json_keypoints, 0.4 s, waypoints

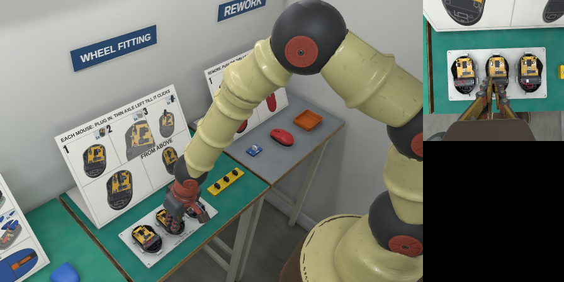R 525 86 42, 20 -3 -98, -16 -99 0, 5. Base. Camera 149 563 910, 38 -65 -66, -82 -56 8
{"arm": {"points": [501.3, 90.0, 159.3, 526.9, 98.5, 41.7, 522.9, 73.8, 41.7]}, "base": [0.0, 0.0, 0.000]}

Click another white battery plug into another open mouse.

{"arm": {"points": [539.9, 84.4, 164.1, 535.7, 96.8, 44.2, 531.9, 73.2, 44.3]}, "base": [0.4, 0.6, 0.000]}
